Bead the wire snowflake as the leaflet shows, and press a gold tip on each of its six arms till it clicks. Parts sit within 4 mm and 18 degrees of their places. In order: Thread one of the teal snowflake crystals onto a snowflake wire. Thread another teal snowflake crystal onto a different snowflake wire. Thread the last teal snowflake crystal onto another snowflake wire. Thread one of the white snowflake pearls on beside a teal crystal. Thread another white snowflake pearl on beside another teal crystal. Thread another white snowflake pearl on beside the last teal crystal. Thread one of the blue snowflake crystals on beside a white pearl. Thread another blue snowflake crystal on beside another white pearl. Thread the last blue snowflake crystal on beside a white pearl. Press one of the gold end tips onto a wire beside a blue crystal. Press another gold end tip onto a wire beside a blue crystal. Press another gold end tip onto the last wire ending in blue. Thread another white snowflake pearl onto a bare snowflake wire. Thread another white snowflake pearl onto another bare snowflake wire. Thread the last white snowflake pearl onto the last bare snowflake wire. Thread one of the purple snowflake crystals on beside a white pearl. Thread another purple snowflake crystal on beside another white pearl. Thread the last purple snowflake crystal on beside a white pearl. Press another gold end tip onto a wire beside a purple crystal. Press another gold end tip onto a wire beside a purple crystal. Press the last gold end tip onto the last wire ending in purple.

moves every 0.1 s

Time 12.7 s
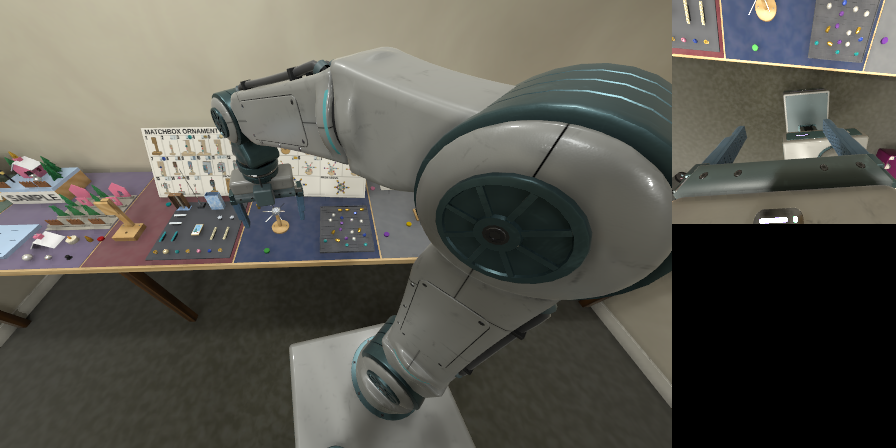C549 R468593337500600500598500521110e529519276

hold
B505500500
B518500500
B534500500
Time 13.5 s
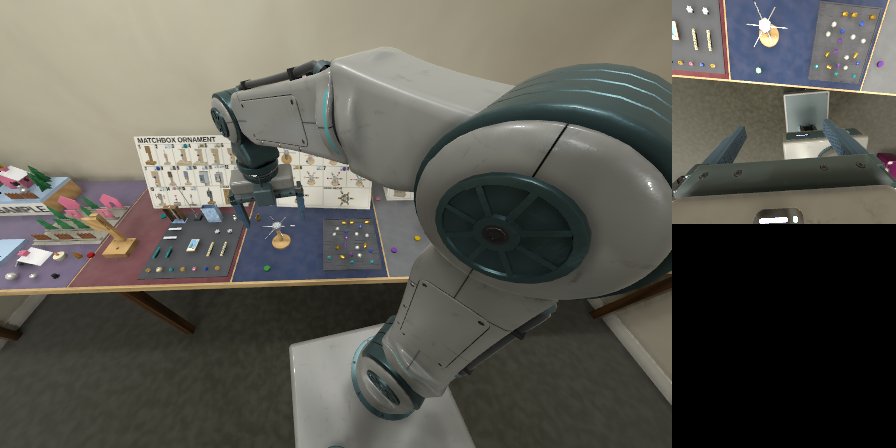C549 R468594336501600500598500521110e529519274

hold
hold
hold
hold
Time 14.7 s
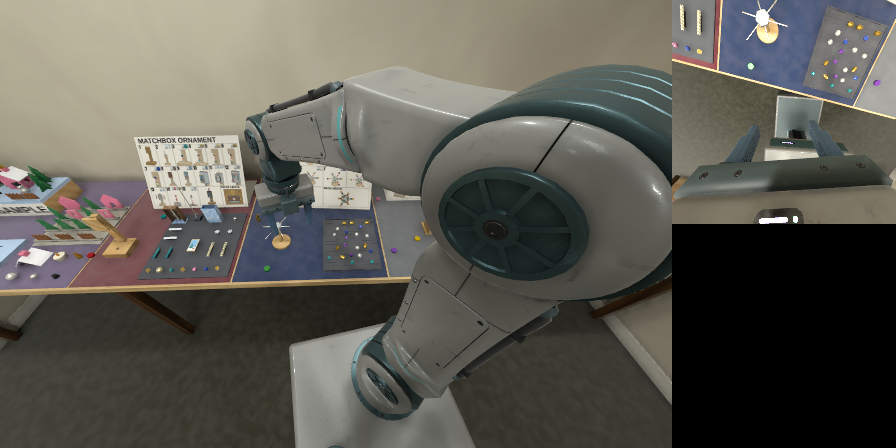C549 R478605340500600500591500541070e530519276

R538543514500479500460
R539544514501479500460
R539544514501479500484
R539544514501479500500
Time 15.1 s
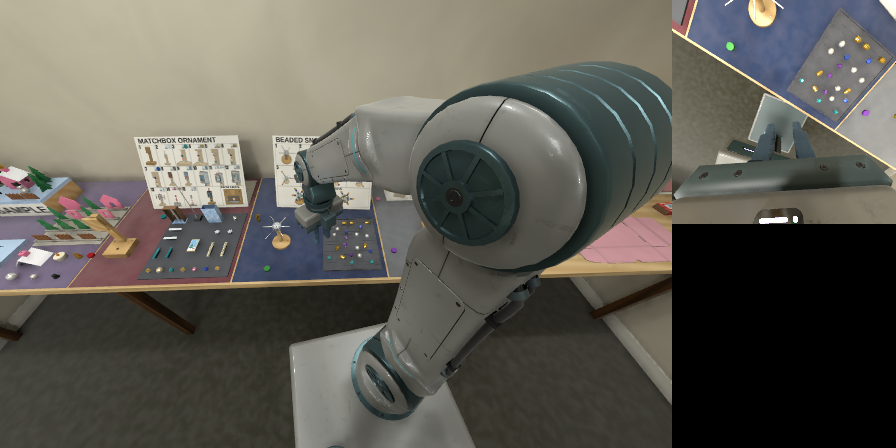C549 R494624347500600500574500567024e529519279

R539544515500479499500
R540544514500478499500
R540544514501478500500
R540544515501479500500
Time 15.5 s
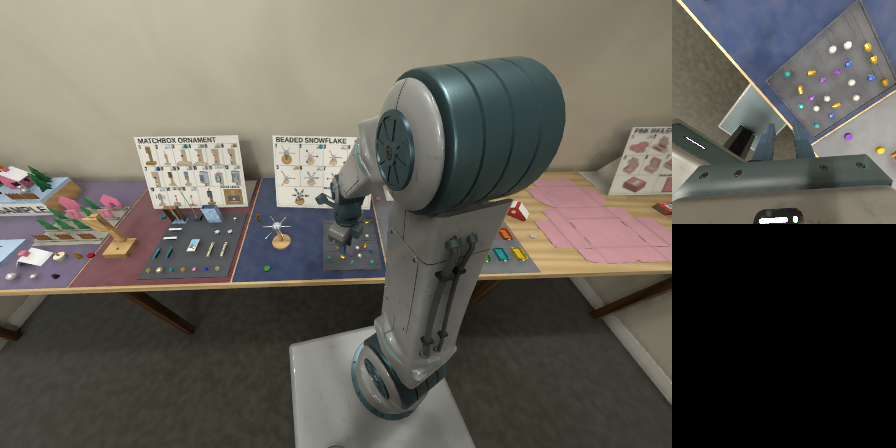C549 R511643353500600500549500587024e524521291

R540544515501479499500
R538542514501478499500
R536538513500479500500
R531531511500481500500
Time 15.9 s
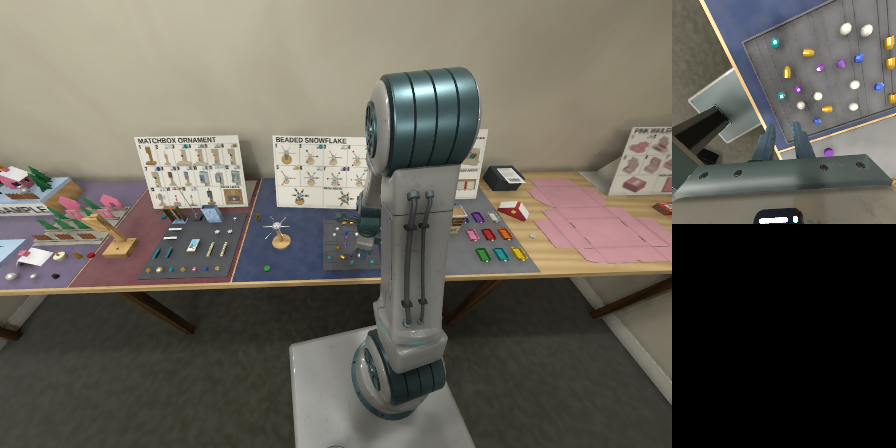C549 R527661359500600500521500598024e523527310

R525525510501483500500
R517516506501488500500
R511510504501493500500
R505505502
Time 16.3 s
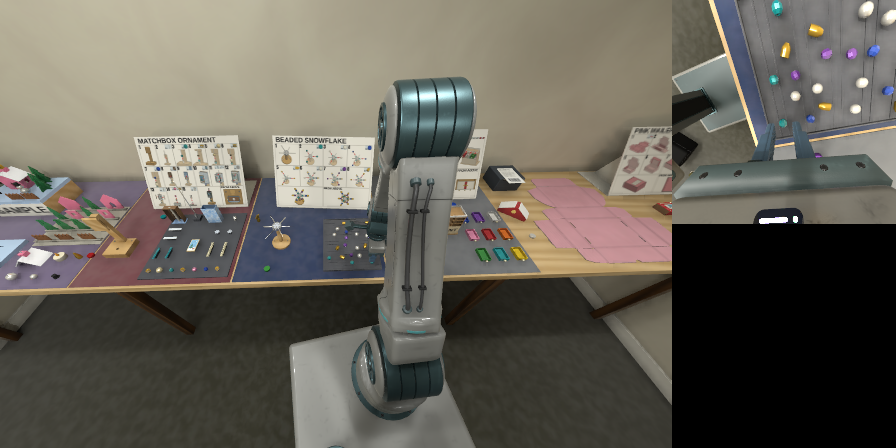C549 R534667361500600501505499600024e528531319

R501501501500499499500
hold
R500500500500500500500
hold
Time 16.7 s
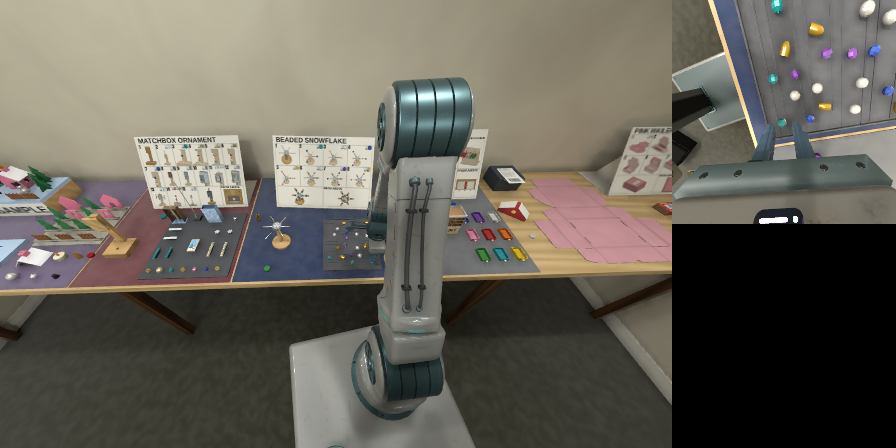C549 R534667361500600501505499600024e528531320

hold
R499501499500499500500
R499502499500498500500
R500505498500498500500
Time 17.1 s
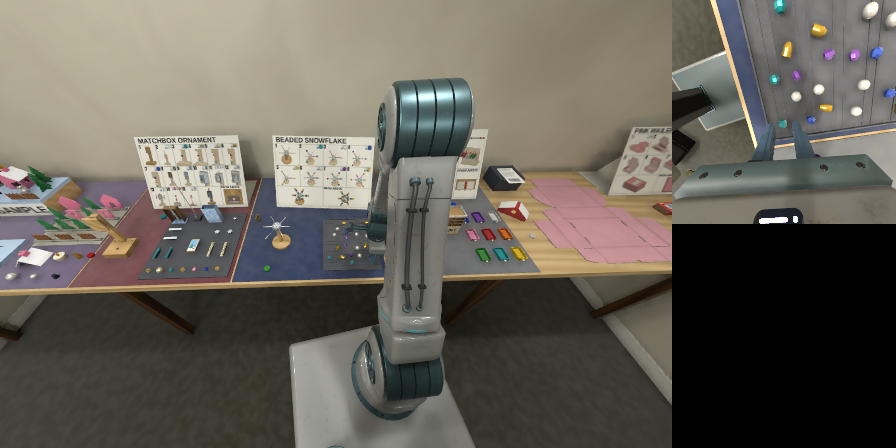C549 R534668361500600501503499600024e528531320

R500508498500498500500
R500513499
R500516500500499500500
R500514500
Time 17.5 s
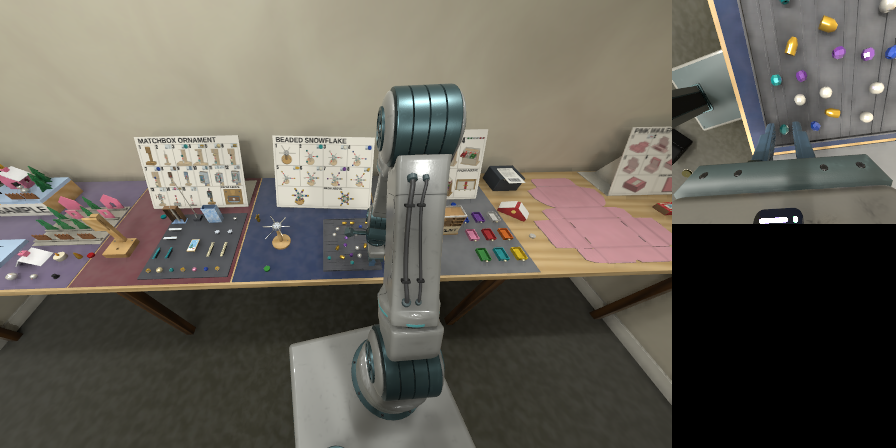C549 R534674360500600500501500600024e529534324

R500509500
hold
R500501500
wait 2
R500500500500500500486
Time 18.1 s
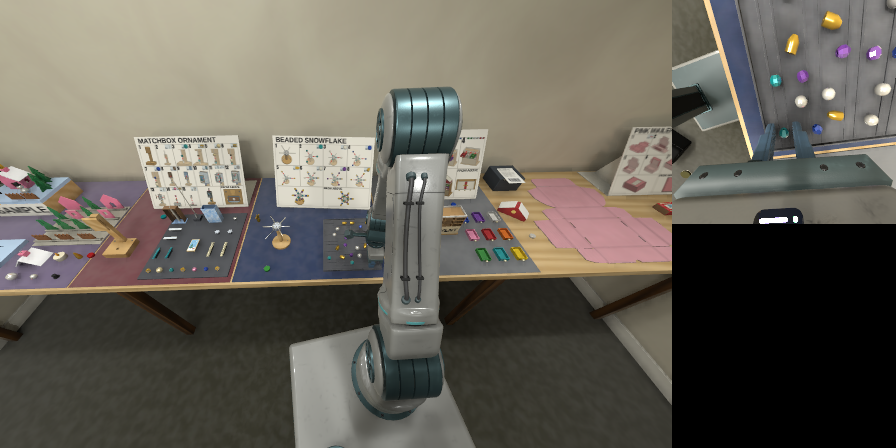C549 R534675361500600501501499600024e529535327

hold
hold
hold
R500495500
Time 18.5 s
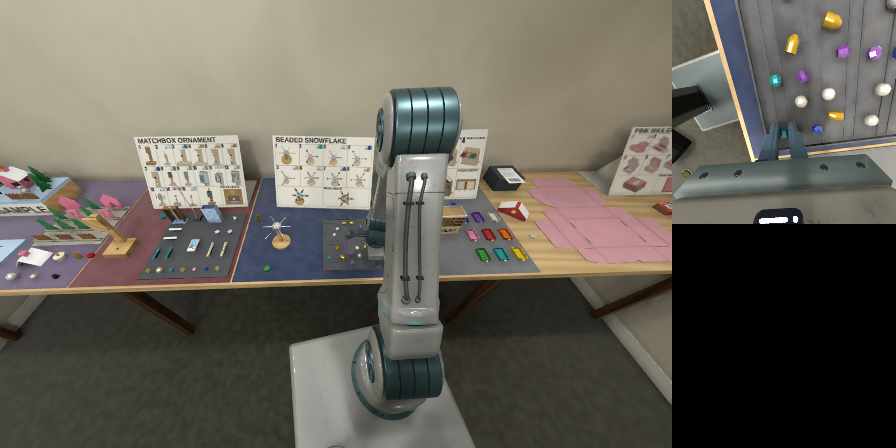C549 R534675360500600500501500600013e529535327

R500487500
R492479499500498500500
R477473497500495500500
R460473496500490500500
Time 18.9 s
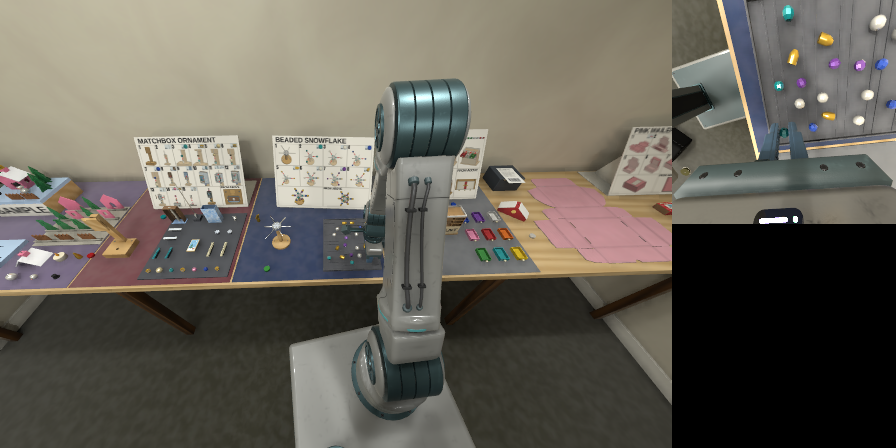C549 R529667360500600501497499600013e526531319

R447477495500485500500
R439483495500482500500e476494481
R436487495500480500500e476497487
R435490496500480500500e478500492
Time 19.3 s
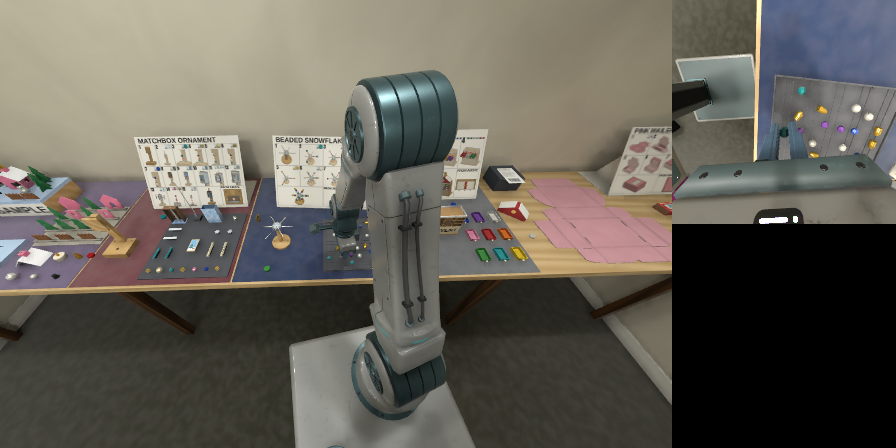C549 R505659358500600501472499596013e517527310

R436492496499480500500e479503496
R435493497499480501500e478505500
R434494498500480501500
R435496499500480501500
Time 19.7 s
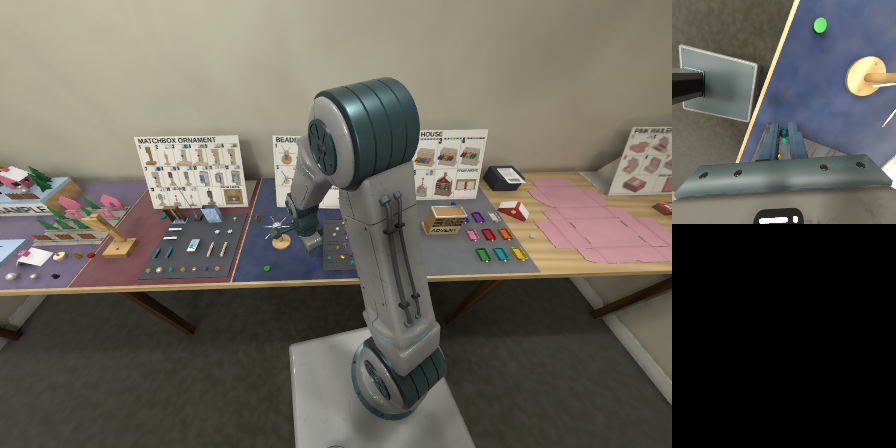C549 R477656356500600500445500584013e507529309

R435496500500480500500
R436497502500480500500
R438498504500480501500
R447499509500481501500
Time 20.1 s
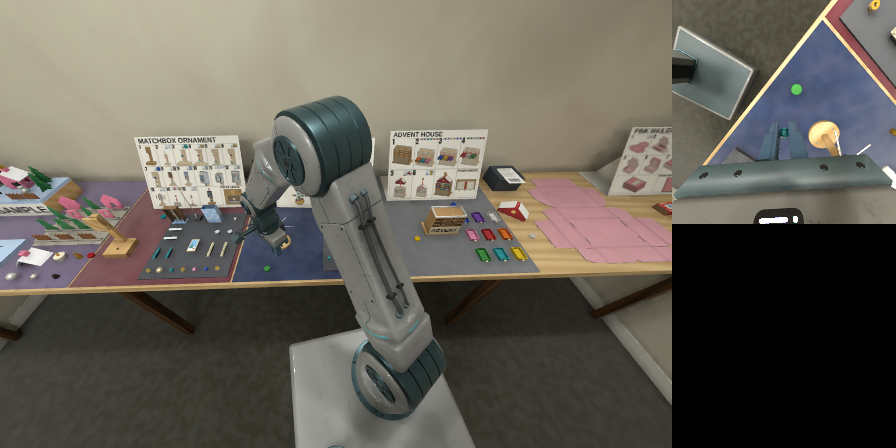C549 R450655357500600500423500564013e496536314

R460499515500483501500
R476499517500487501500
R492499516500492500500
R501500511501496500500
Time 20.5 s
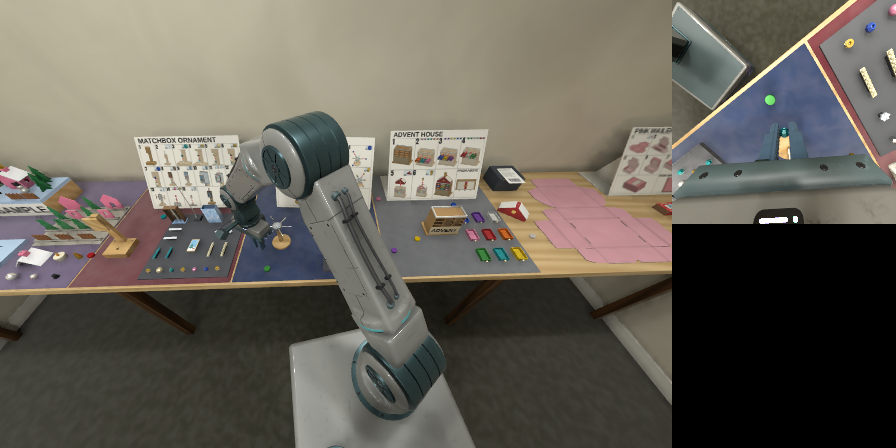C549 R438654363500600500412500547013e491541319

R501500505501498501500
R500500501
hold
hold
R502500504
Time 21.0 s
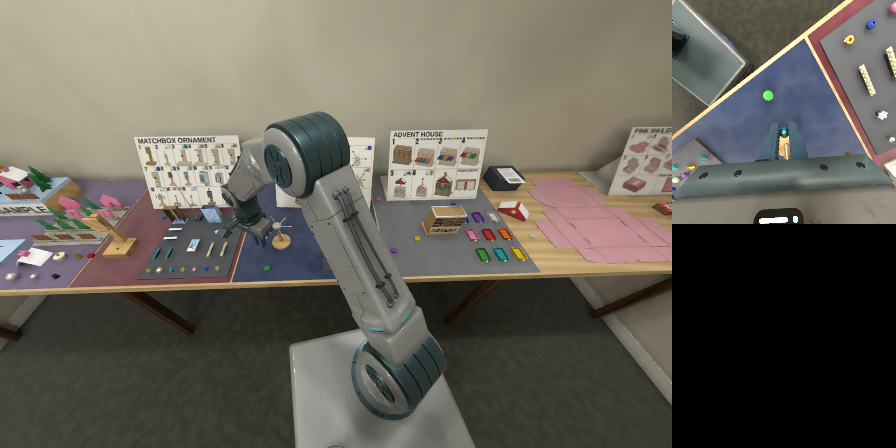C549 R438655365500600501411499546013e492542320

R503500508
R503500508
R502500505
R502499504
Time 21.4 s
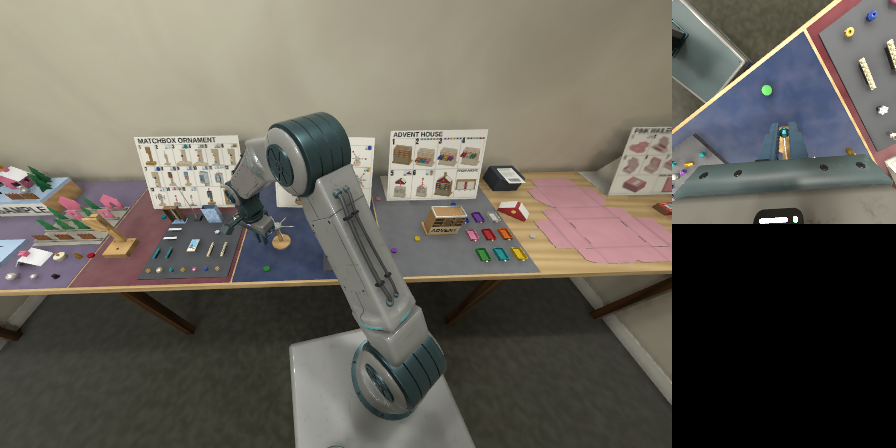C549 R439655367500600501411499546013e492542321

R503499505
R504500507
R506499510
R507499513
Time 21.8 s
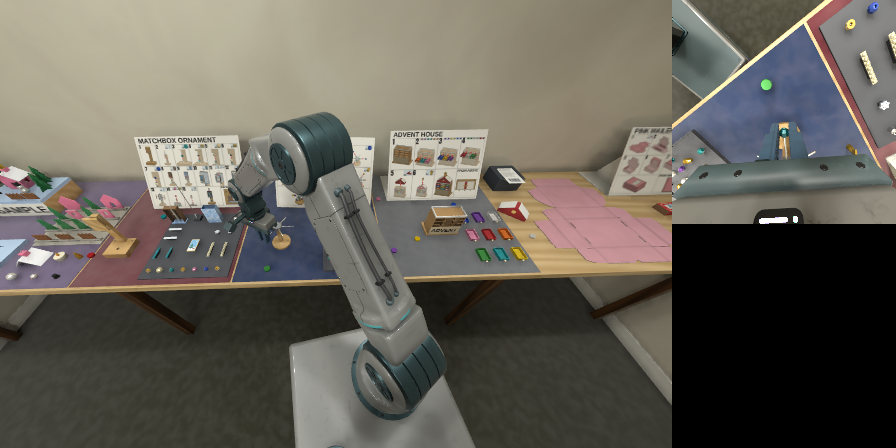C549 R441655370500600501411499546013e493543323

R508499515
R508499516
R508499515
R506499512
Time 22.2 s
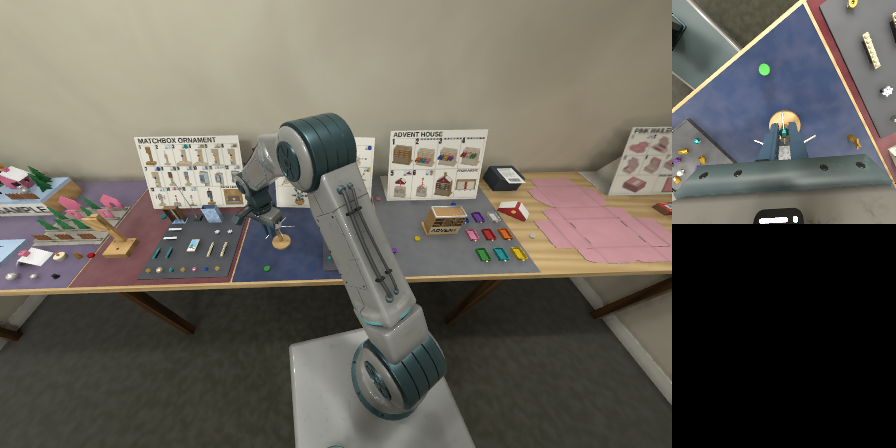C549 R444654377500600500411499546013e495544326

R504500507
R502500503
hold
hold
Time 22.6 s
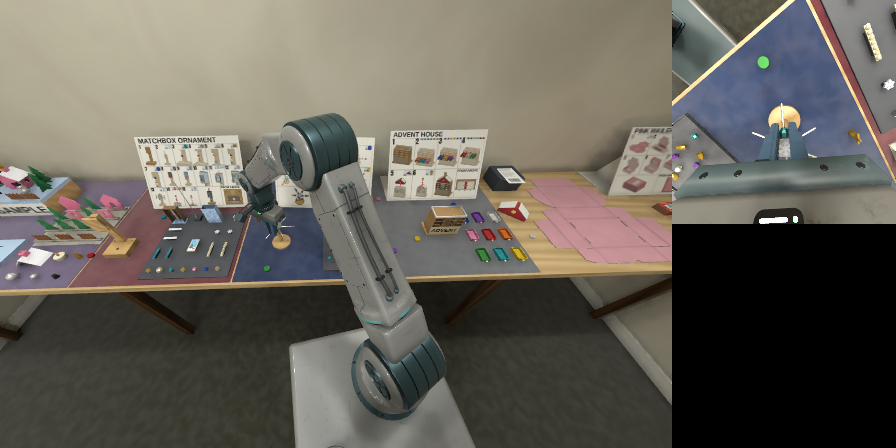C549 R445655379499600501411499546013e495545327

R500500500500500500507
hold
hold
hold
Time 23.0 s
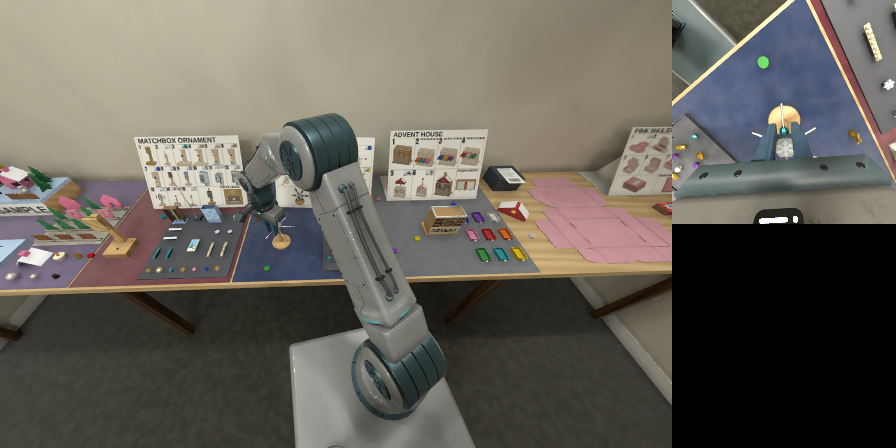C549 R445655379500600501411499546020e495545327

R500498500
R500492499
R503485498500501500500e502493491
R515484494500506500500
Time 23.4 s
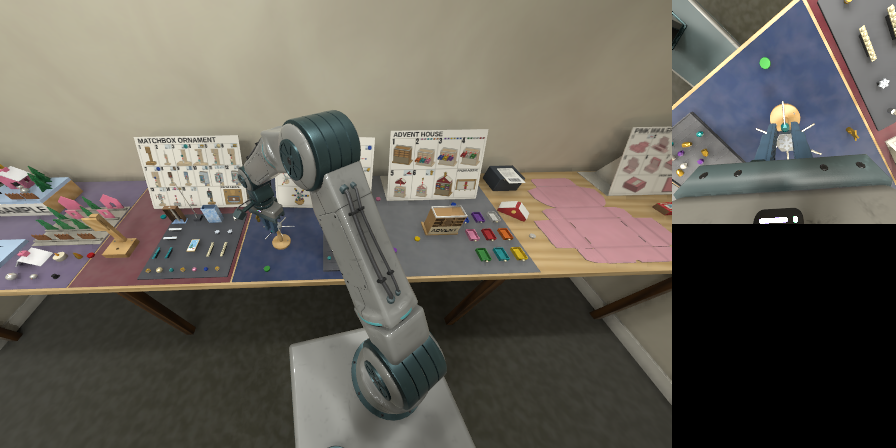C549 R446650378499600501412499547020e496543325

R529488490500513500500
R545497486500521500500
R555506484499527500500
R559514483499531500500
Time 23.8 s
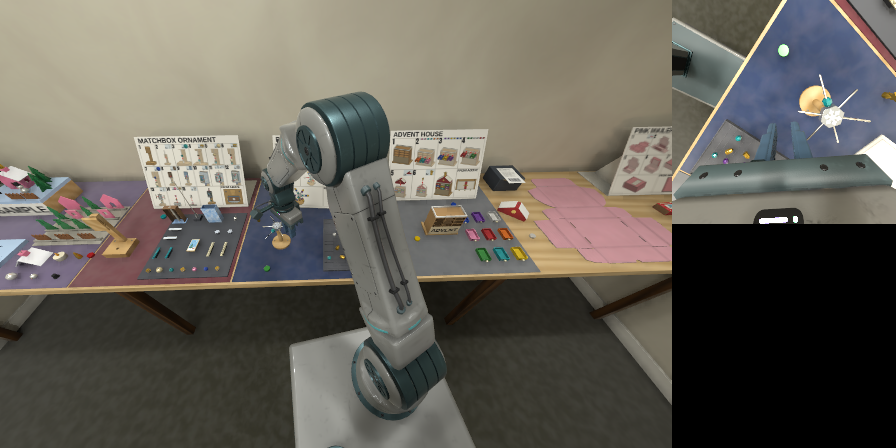C549 R466650372499600501432499574020e504535318

R559519484500532499500
R555524484500532499500
R549527486499531500500
R539527489499528500500
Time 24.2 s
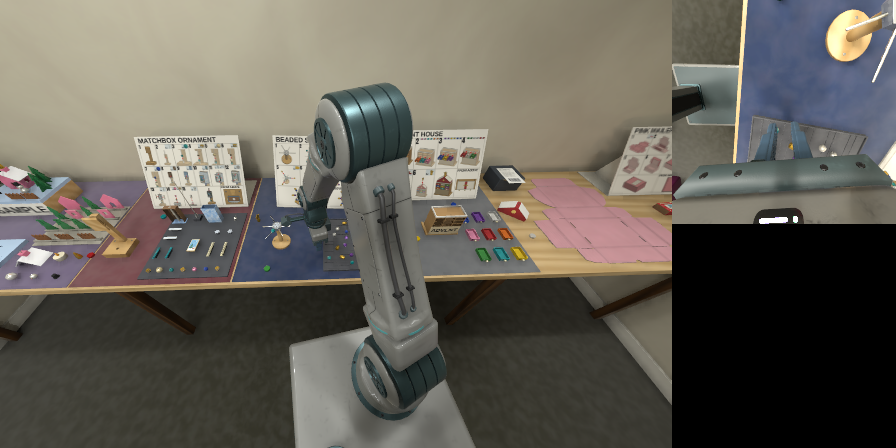C549 R488661366499600500473500596020e509532316

R528526492500524499500
R517521495500517499500
R509514498500511500500
R504507499500505500500
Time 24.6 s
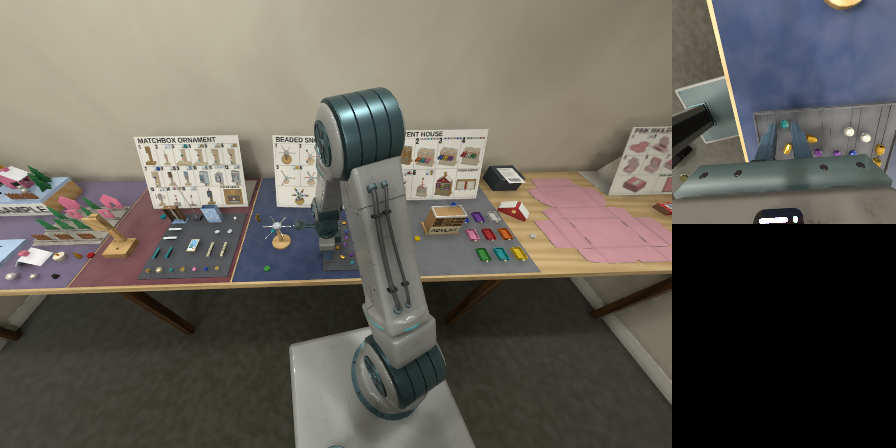C549 R495669364500600500496500600020e509534320

hold
hold
hold
R500503501500499500500
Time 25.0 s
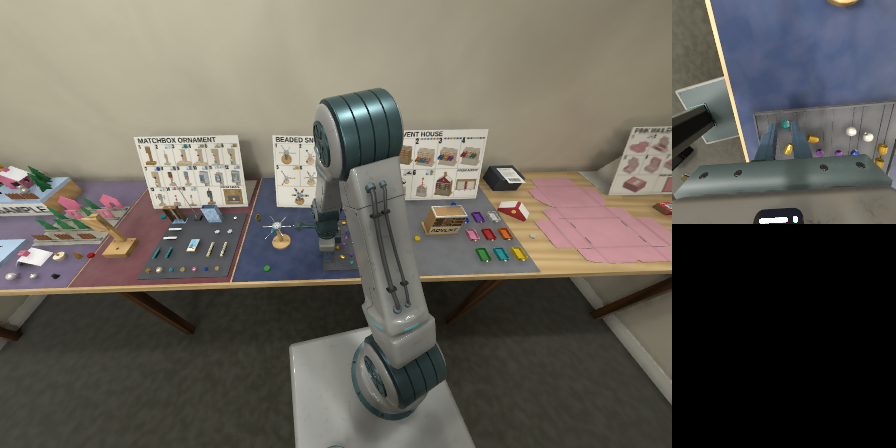C549 R495669364500600500496500600020e508535320

R499507502500498500500
R499512502500498500500
R499513501
R500511499
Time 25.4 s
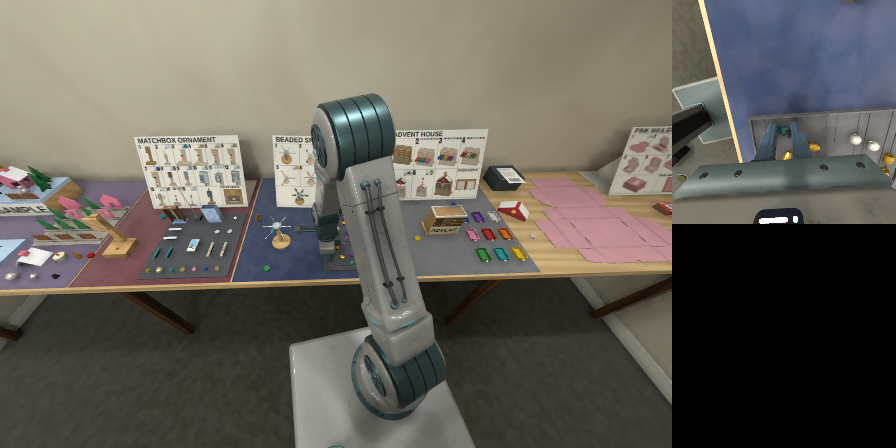C549 R494674364500600500493500600020e507537324

R500507500
hold
hold
hold
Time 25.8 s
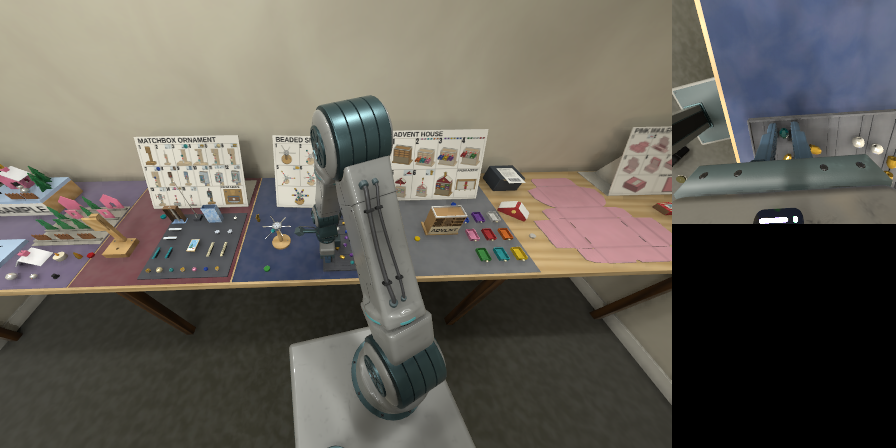C549 R494675364500600500494500600020e507538325

R500500500500500500490
hold
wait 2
R501499500
R500492500
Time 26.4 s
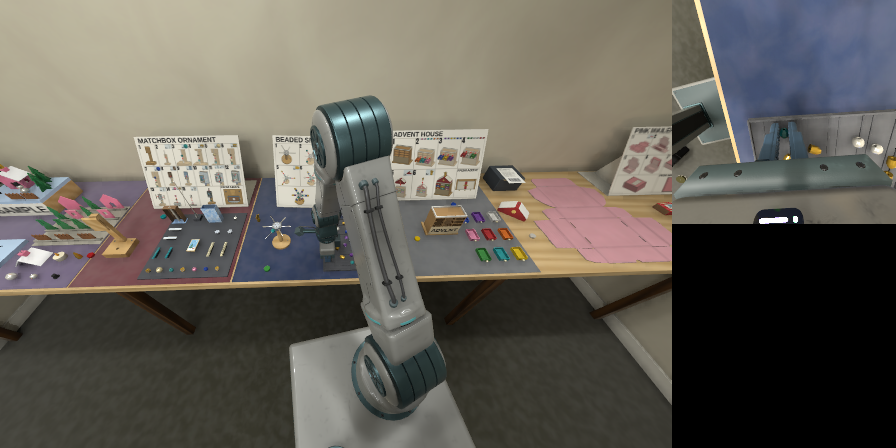C549 R495675364500600500493500600013e507538325

R499483501500501500500e500491487
R492471505500504500500
R483462512500507500500
R472460520500513500500
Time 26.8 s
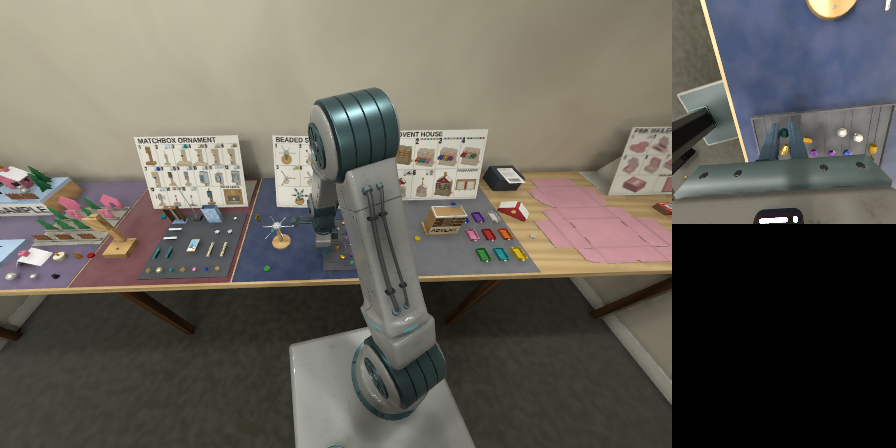C549 R491664367500600501499499600013e507534318

R463464527500519500500
R456471531500522500500
R453476533500522500500
R452480534500522500500
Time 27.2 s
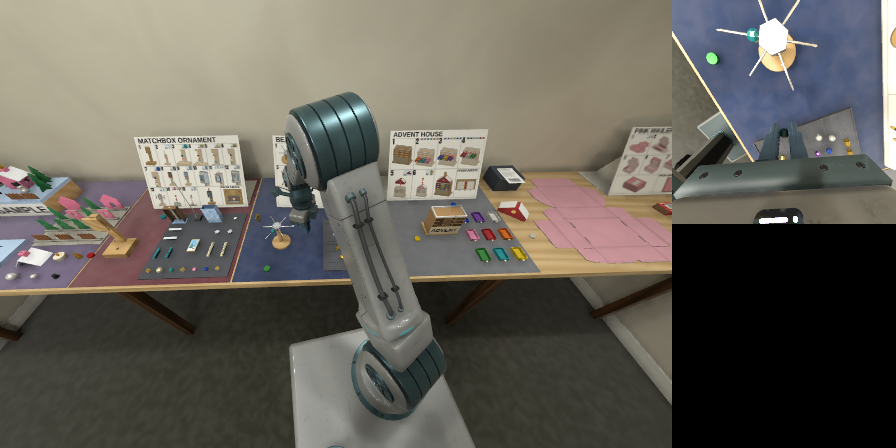C549 R473650379501600501529499596013e499536316

R451483535500523501500
R451488535500523501500
R451493534500522500500
R452500532500522500500
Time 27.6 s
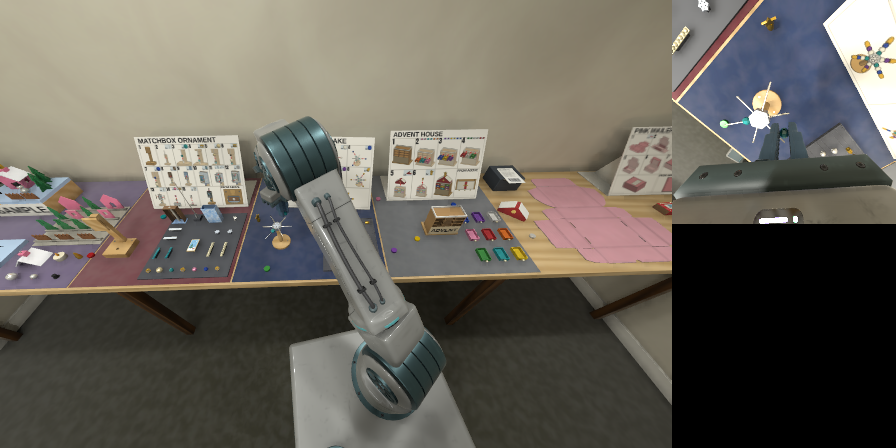C549 R452645394501600500559499581013e487547323

R455507529500522501500
R467516521500521501500
R479522512501518500500
R491520504501512500500
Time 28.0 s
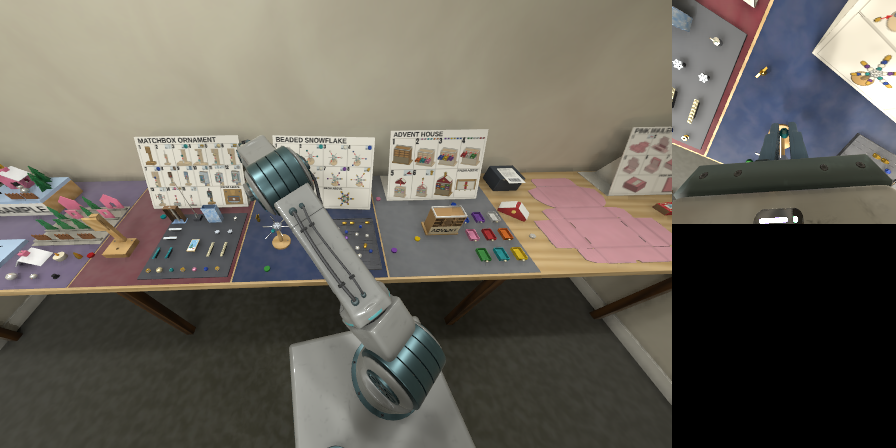C549 R437651403501600500581499559013e477562330

R498514499501507501500
R501506499500504501500
Re497501498
hold
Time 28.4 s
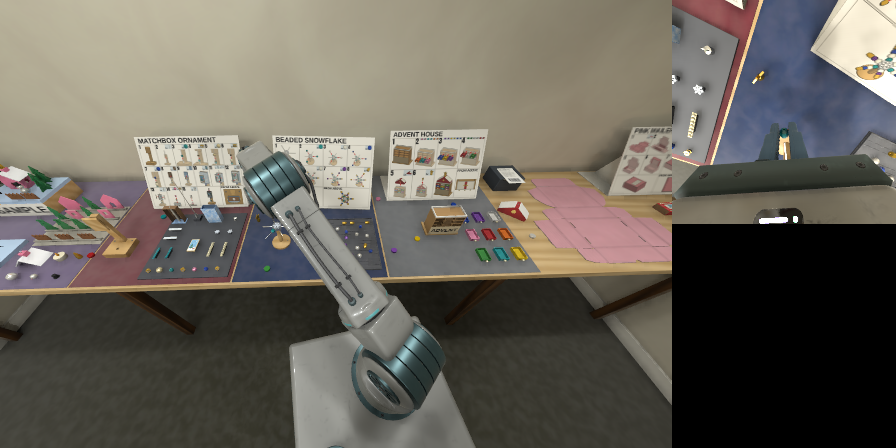C549 R437654403501600500585500553013e475564330

hold
R502500498
R502500496
R501500496
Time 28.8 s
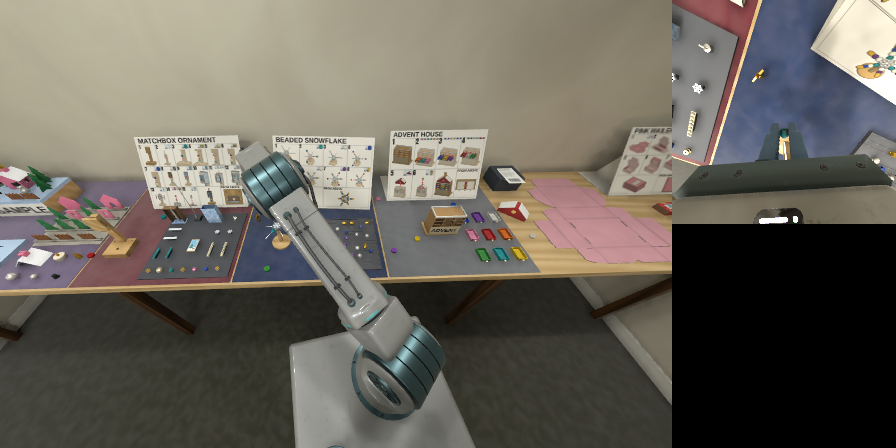C549 R437654402501600500585500553013e475563330

R502500497
R503500497
R503499495
R504499493
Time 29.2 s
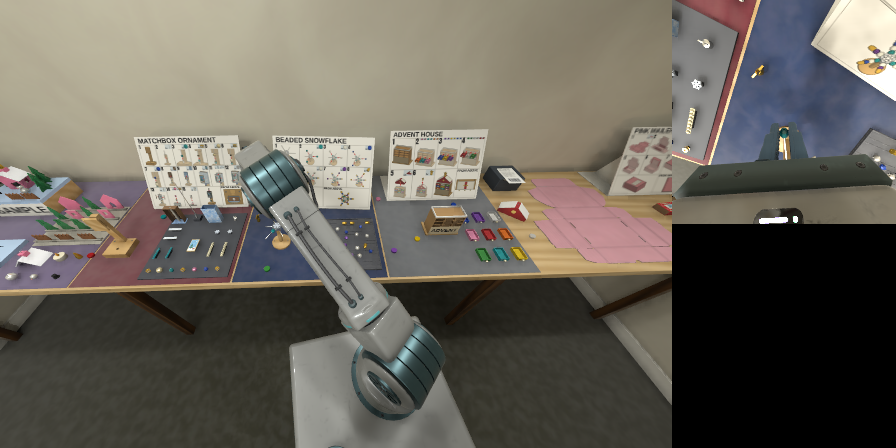C549 R438654400500600500585500553013e475561328

R506500491
R507500488
R509500486
R509499485
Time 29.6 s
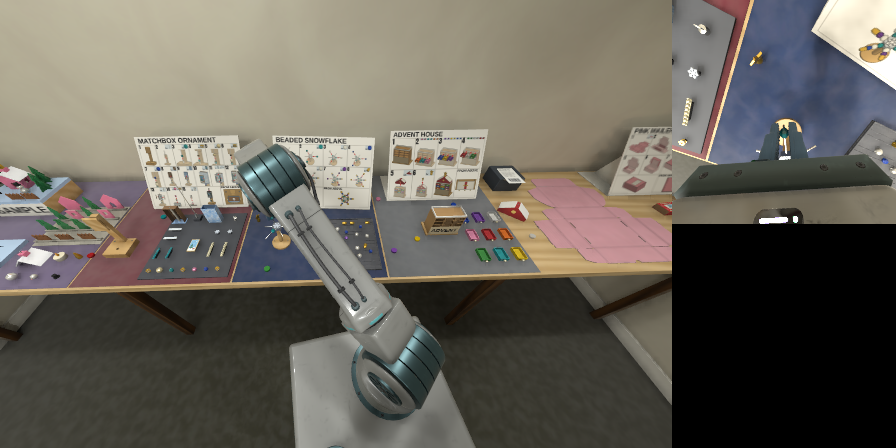C549 R441654396500600500585500553013e477557325

R509499486
R507500489
R505500493
R502500497
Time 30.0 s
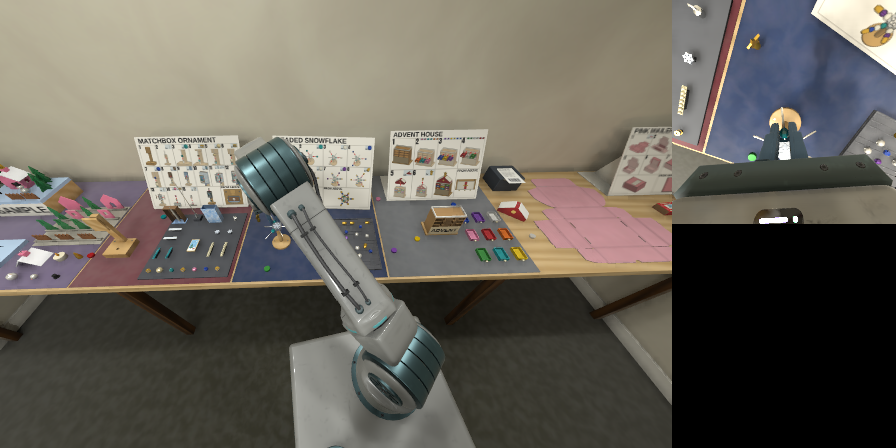C549 R444654391500600500585500553013e478553322

hold
R500500500
hold
R500499500500500500508
hold
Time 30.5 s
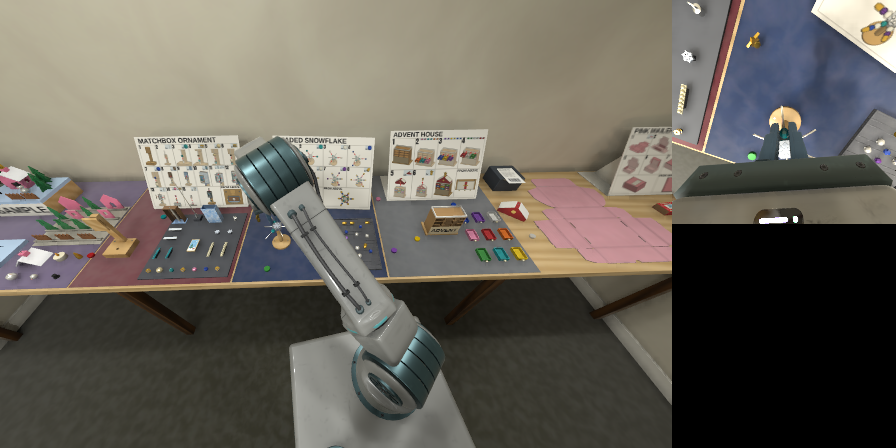C549 R444654391501600500585500553013e478552322

R500500500
hold
R501499500
R501492500
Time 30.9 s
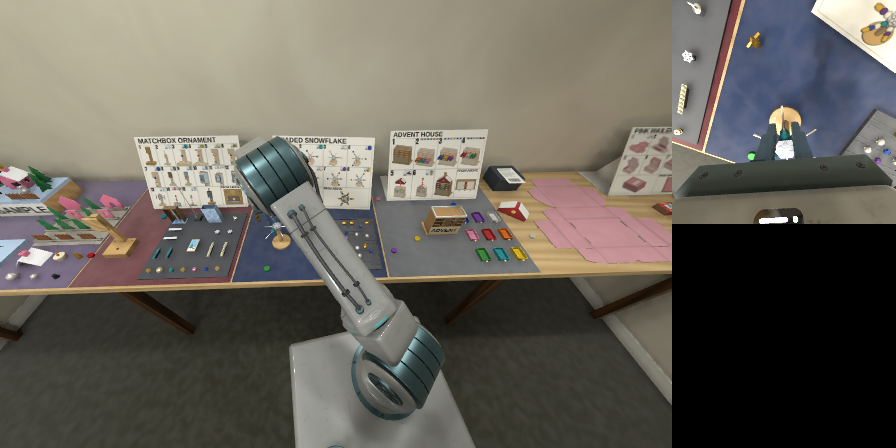C549 R444654391501600500585500553021e478552322

R502485500500501500500
R512482496500508500500
R526484490500517500500
R541491483500528500500
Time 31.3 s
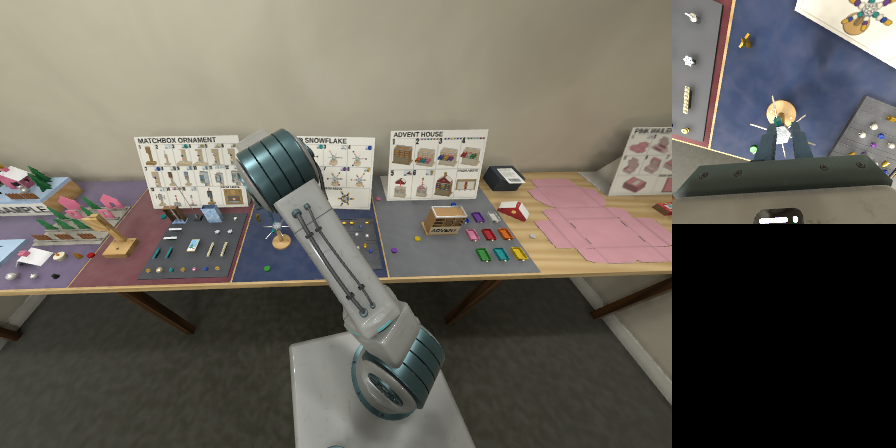C549 R450648389500600500590500543021e482547318

R552500478500537500500
R557508476500542500500
R558512475500543500500e511485483
R557515476499544500500
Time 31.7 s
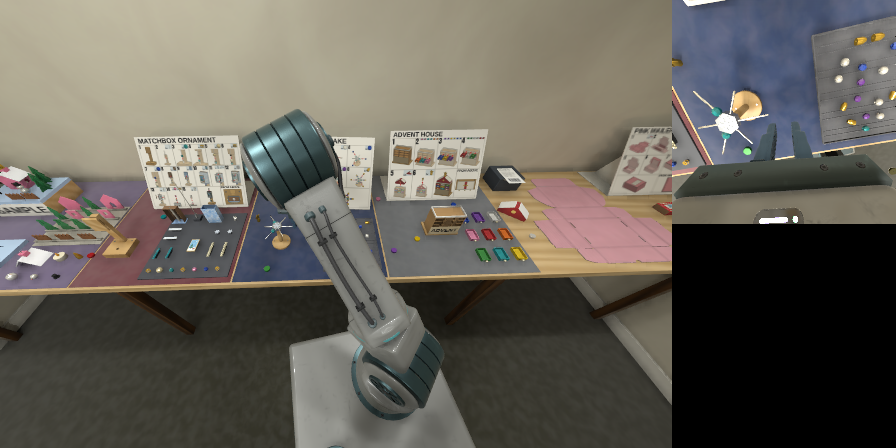C549 R473650379500600500599500485021e488538311

R556517476499544500500
R557518476499543499500
R556519476500543499500
R553521477500543499500
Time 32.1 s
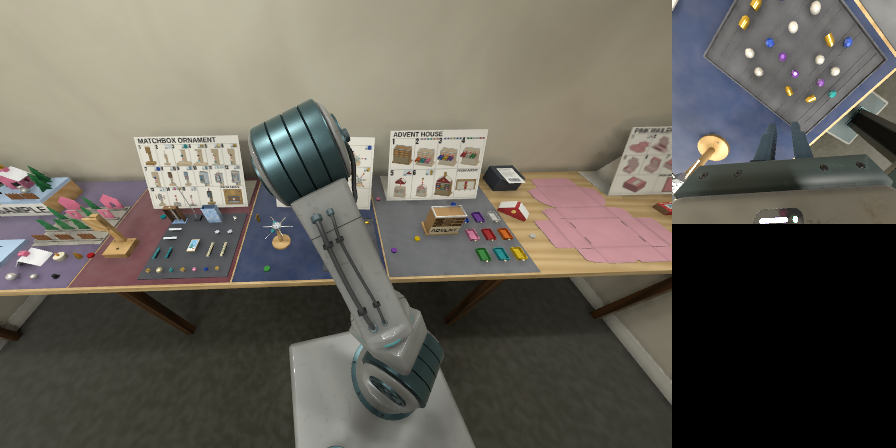C549 R497658369500600500569500428021e493535309

R549522479500543500500
R541520482500539500500
R533517485500533500500e499507513
R522513490499523499500e497507511
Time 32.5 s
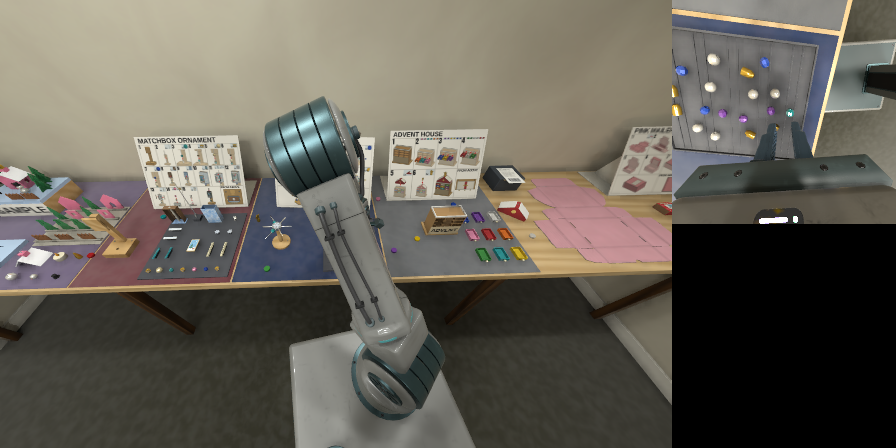C549 R515666361499600500519500402021e494536314

R513509495500514499500e500505508
R506505498500507500500
hold
hold
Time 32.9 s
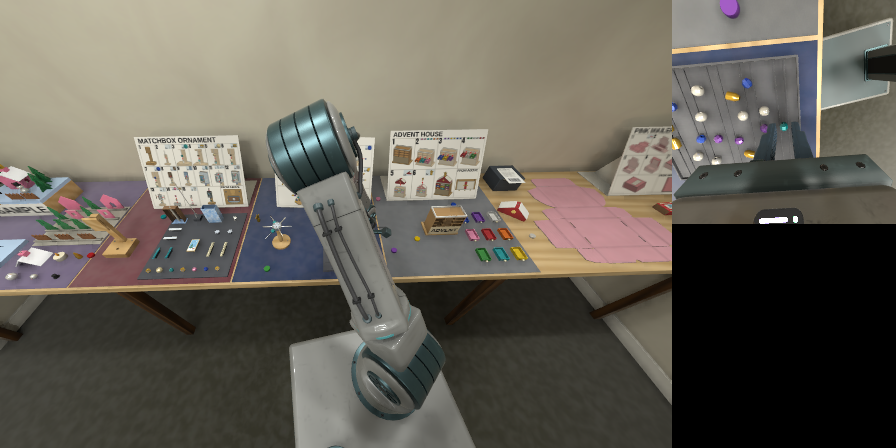C549 R518669360500600500505500400021e495538316

hold
R499500500500500500500
R499502500500501500500
R499504501
R499506501500502500500
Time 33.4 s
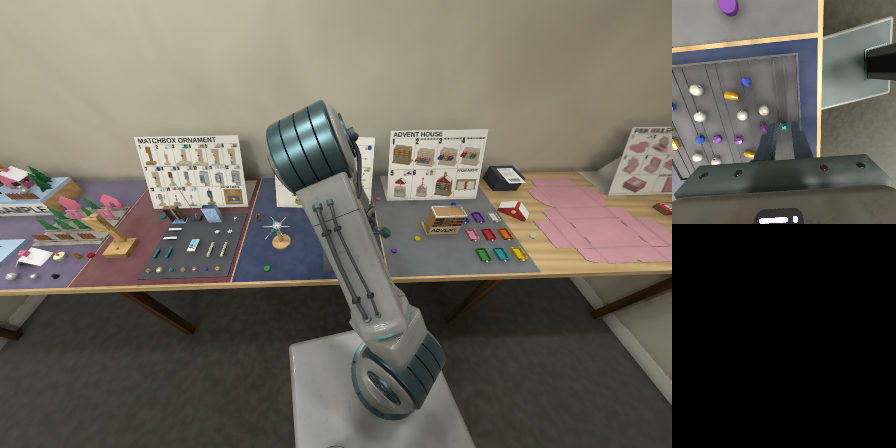C549 R518670360500600499504499400021e494538317

R499510500
R500513500
R500511500
R500507500
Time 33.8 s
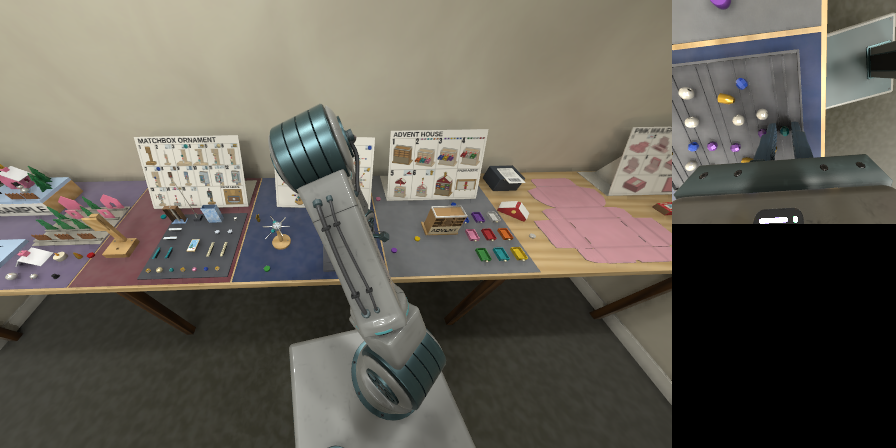C549 R518674360500600499503499400021e494541320

hold
R500501500
hold
hold
R500500500500500500489
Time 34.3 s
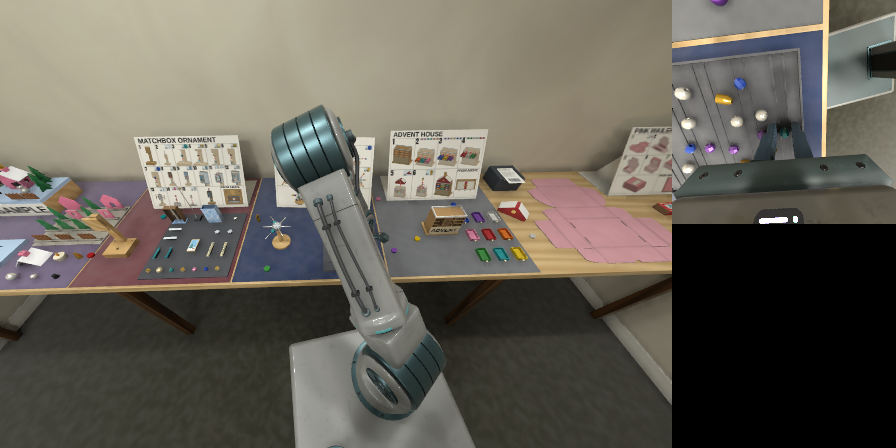C549 R518675360500600500503500400021e494541321

hold
hold
hold
R500496500
R500488500
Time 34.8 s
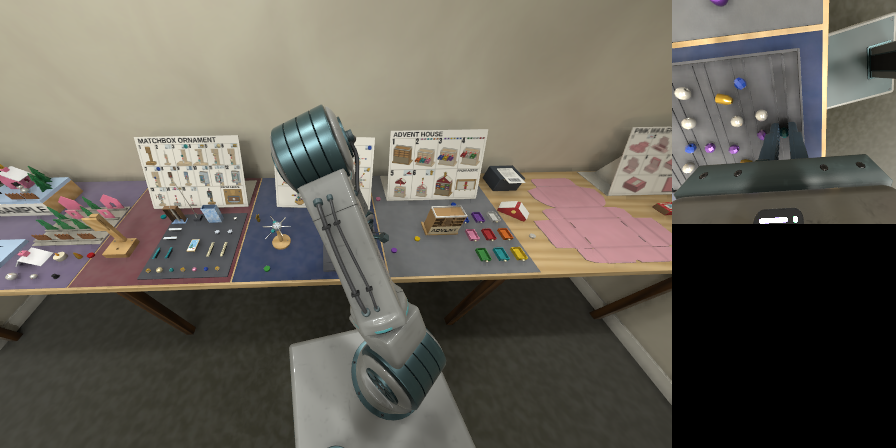C549 R518675360500600499503499400013e494541321

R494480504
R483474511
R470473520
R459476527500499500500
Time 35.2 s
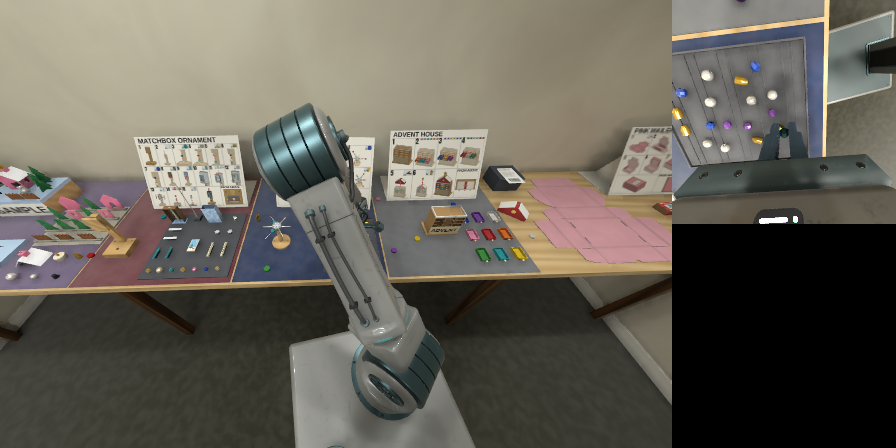C549 R511665364500600500503500400013e490538313

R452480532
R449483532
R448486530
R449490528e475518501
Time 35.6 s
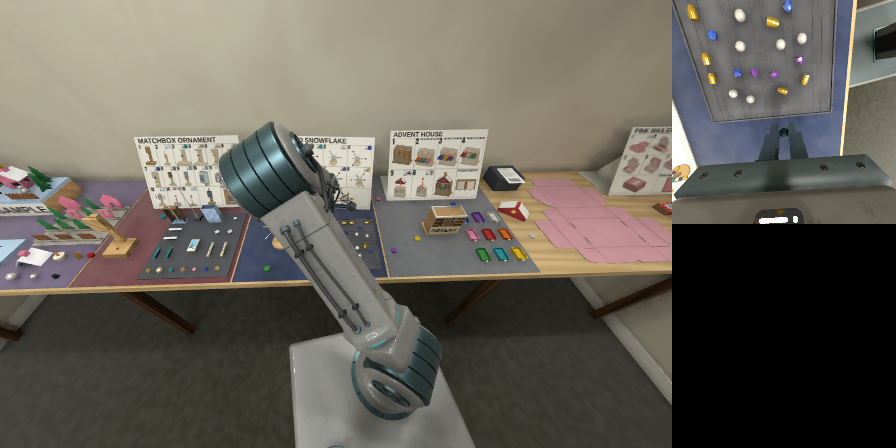C549 R489657377500600499503499400013e481543310

R453493523e478518502
R460495517e484514502
R470496510500499501500e490510501
R480498505
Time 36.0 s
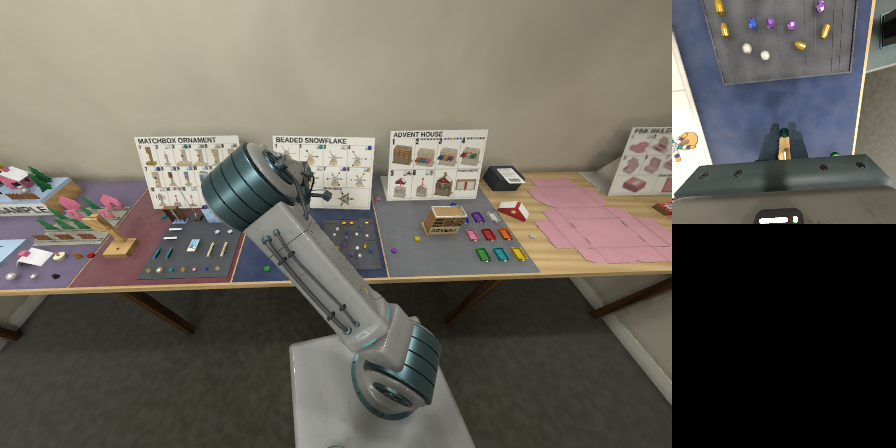C549 R472654385500600499504499400013e473549310

R489500501
R496500500
hold
hold
